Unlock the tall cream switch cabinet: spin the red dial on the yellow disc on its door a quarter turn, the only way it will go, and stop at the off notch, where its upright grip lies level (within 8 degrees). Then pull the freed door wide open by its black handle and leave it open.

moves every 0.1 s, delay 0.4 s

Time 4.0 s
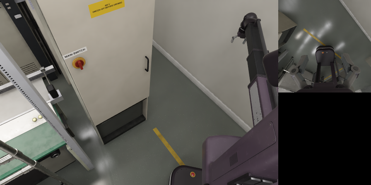C555 R677726518500600501598501479070e671678493

hold
R500502500
R500509500e500509500
R500517500e500517500
R500524500e500521500
R500528500e500522500
R500529500e500522500
R500529500e500522500
R500528500e500522500
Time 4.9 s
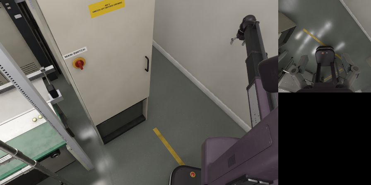C555 R677732518500600501598501479070e671684493

R500527500e500522500
R500521500e500521500
R500512500
hold
hold
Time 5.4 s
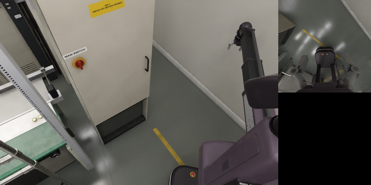C555 R677746518500600501598501479070e671697493

hold
hold
R497500499
R493500498500500499500
R486500495501500497500
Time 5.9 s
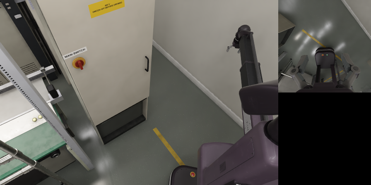C555 R677748518500600501598501479070e671700493

R479500493502500496500
R472499491502501494500
R466499489503501493500
R461498488504500492500
R456498487505500492500
R456497488506500492500
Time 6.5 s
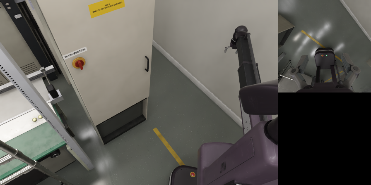C555 R667748515506600503597495478070e660700489

R457496487506500492500
R457496487507500492500
R456495487508499492500
R456494487508499493500
R457493487509499493500
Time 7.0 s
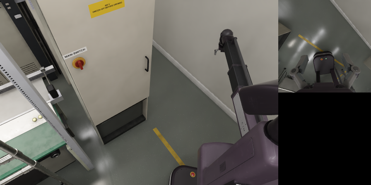C555 R645747508521597512596482477070e633700477

R457493488509498494500
R456492489509498494500
R456491489510497495500
R456491488511497495500
R457490487511497496500
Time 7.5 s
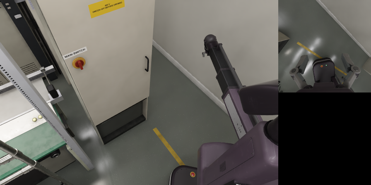C555 R620743501533590528593473475070e607700463

R457489487511496497500
R457489487510496497500
R457489486511496497500
R457489485511495498500
R458488485511494499500
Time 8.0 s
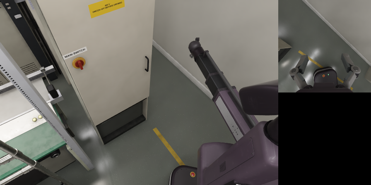C555 R599739495539581545592470474070e584700448

R458487486511494499500
R458487486510494500500
R458488485510494501500
R458488484510494501500
R457488484510493501500
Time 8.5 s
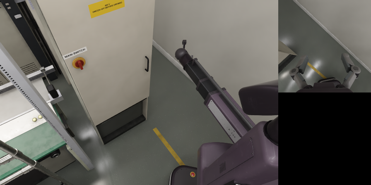C555 R575733487537568564593471476070e565700432

R457488485510493501496
R457488484510493502500
R459488484509493502494
R459488483509492502500
R458488482509492503500
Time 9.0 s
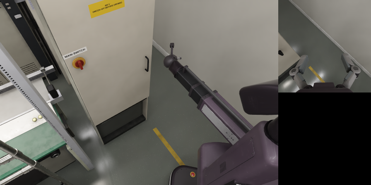C555 R552726479528555579595476482070e550700418

R458489482509492503500
R459489483508492503497
R460489482507492503500
R459488481507491503500
R458489480507491503500
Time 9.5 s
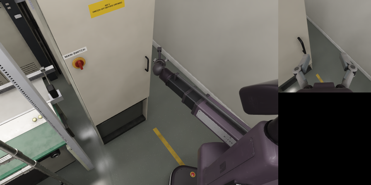C555 R529720469515541590598482492064e536700405

R458490480506492503497
R458490480506492503500
R458490480506491504500
R459491479505491504500
R459491478505491503496
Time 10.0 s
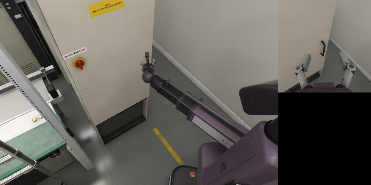C555 R506714459499529596599487505059e524700395

R462492479505492503500
R476495487503495502500
R493498497501498501500
hold
hold
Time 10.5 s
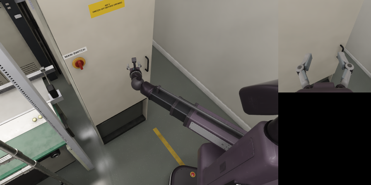C555 R481709446480518596597493521054e511700385

hold
R497500499500499500503
R493499498501499501497
R485497494502498501500
R478496491502496501494
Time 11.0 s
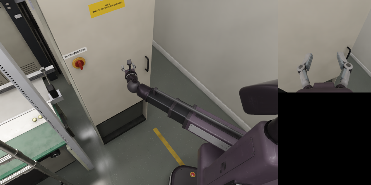C555 R479708445479517596597494523054e510700384

R471495488503494502500
R465493485503494503500
R462493484503493503500
R462494483503493503500
R464494481503493503500
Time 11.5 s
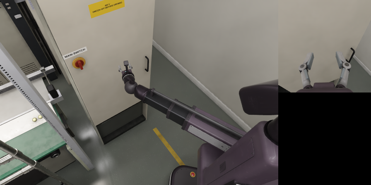C555 R472707442474514595596494527049e504700382

R464494479503493503496
R465494478503493502500
R465495477502492502495
R466495477502492503500
R468494477503493503500
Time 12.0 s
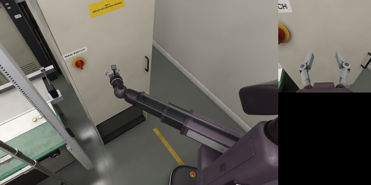C555 R449703431460507591592498540049e491700375

R471495478502494502500
R477496481502494502500
R485497487501496501503
R491498492501498501503
R496499496500499501497
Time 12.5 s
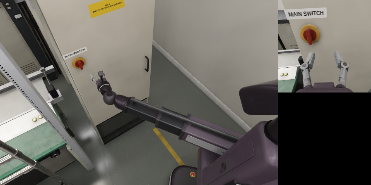C555 R433701419449501586586500551044e479700367

R499500499500499500500
hold
hold
hold
hold
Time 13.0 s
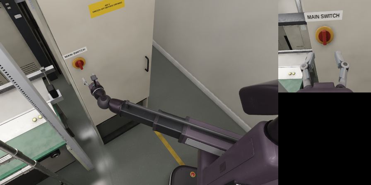C555 R427700414445499583583501555042e476700364

hold
R499500502500500500503
R497500505500500500503
R494500509500500500495
R491501513500500500493
R488501517
R488501518
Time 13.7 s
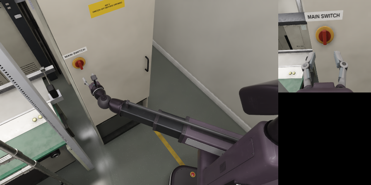C555 R426700415445499583583500555045e476700365

R488501518499500500500
R489500518
R489500516
R490500514500500500496
R493500511
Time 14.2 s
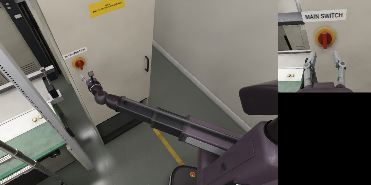C555 R420700424445500583583501555038e470700373

R496500508
hold
hold
hold
hold
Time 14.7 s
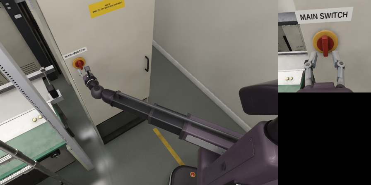C555 R416700431445501583583501555033e465700380

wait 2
R499500502500500500503
R498500505500500500496
R496501508
R494501509500500500490
R493500509
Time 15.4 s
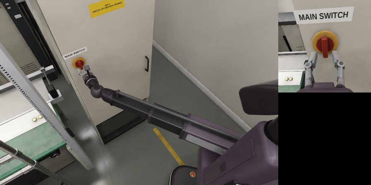C555 R415700431445501583583501555036e465700380

R494500509
R496501508
R497501506500500500495
R497500504
R498499503
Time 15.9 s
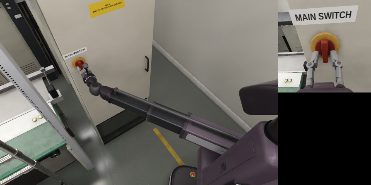C555 R412700436445501583583501555026e461700384

hold
R500500501500500500479
hold
hold
hold
